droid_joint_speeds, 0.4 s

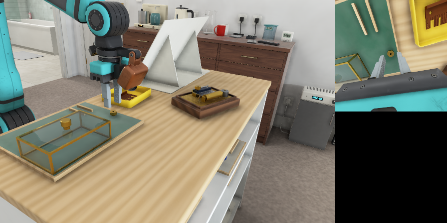R joints 3 -2 110 0 71 2, 626 -30 56, 0 0 -100, 9 100 0, 32. Camera 1044 -549 334, -38 82 -42, 90 44 5

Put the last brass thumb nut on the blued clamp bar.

[0.01, 0.00, 0.00, 0.00, 0.00, -0.02, 0.71]
